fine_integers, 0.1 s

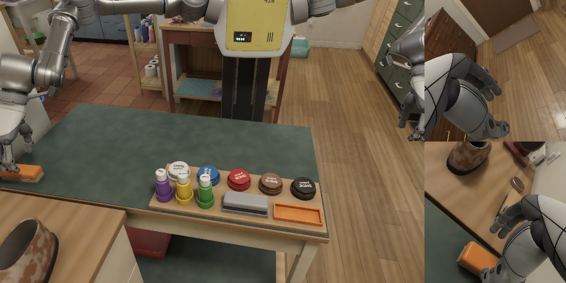R 664 -663 880, 0 -12 -99, 100 -9 1, 58, tips 13 14 134, 26 88 135, 7 88 135, -11 44 71. L 565 400 922, 0 0 -100, -100 -9 0, 42, tips 14 -21 134, 25 -80 135, 7 -80 135, -12 -81 131. Base. Camera 1193 -137 1376, -78 -2 -63, -2 100 0
66357,-66274,87965,22504,20621,-1184,5780,1261,1392,13357,2576,8773,13511,693,8811,13524,-1079,4362,7082,56476,40008,92238,-23137,21234,-12,4244,1373,-2131,13450,2468,-8005,13542,678,-7984,13522,-1153,-8073,13146,0,0,0

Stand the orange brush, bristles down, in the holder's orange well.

65940,-69075,86325,22426,20542,-1172,5810,1313,1415,13361,2575,8790,13512,691,8825,13527,-1077,4362,7091,56476,40006,92235,-23137,21239,-11,4261,1335,-2115,13447,2463,-7953,13538,674,-7968,13517,-1150,-8135,13142,3,0,0
